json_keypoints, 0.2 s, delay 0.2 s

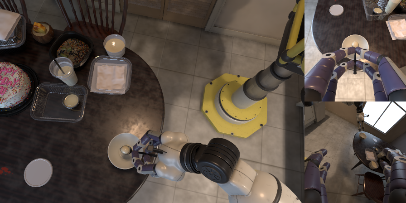R 557 54 366, -7 86 -50, 85 31 43, 202, tips 29 -117 235, 29 116 235, -29 116 235, -29 -116 235. L 527 784 145, 57 13 -81, 22 -98 0, 0, tips 29 10 233, 29 -9 233, -29 -14 234, -29 14 234. Camera 498 847 946, 10 -32 -94, -91 -42 5
{"right": {"points": [565.2, -49.8, 426.1, 463.0, 19.2, 318.9, 651.4, 88.4, 413.2], "thumb": [29.5, -116.6, 234.6], "index": [29.5, 116.4, 234.7], "middle": [-29.5, 116.4, 234.7], "ring": [-29.5, -116.4, 234.7]}, "left": {"points": [458.2, 768.9, 242.7, 528.7, 774.3, 145.2, 524.3, 793.8, 145.2], "thumb": [29.5, 9.6, 232.7], "index": [29.5, -9.0, 232.8], "middle": [-29.5, -14.1, 234.1], "ring": [-29.5, 14.0, 234.0]}}

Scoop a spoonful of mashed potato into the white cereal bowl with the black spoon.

{"right": {"points": [565.2, -49.7, 426.1, 463.1, 19.3, 318.9, 651.4, 88.5, 413.2], "thumb": [29.5, -116.6, 234.7], "index": [29.5, 116.3, 234.7], "middle": [-29.5, 116.3, 234.7], "ring": [-29.5, -116.3, 234.7]}, "left": {"points": [504.2, 780.1, 254.6, 549.2, 780.3, 142.9, 544.7, 799.8, 142.9], "thumb": [29.5, -15.0, 219.1], "index": [29.5, 27.9, 211.0], "middle": [-29.5, 27.4, 211.1], "ring": [-29.5, -27.2, 211.0]}}
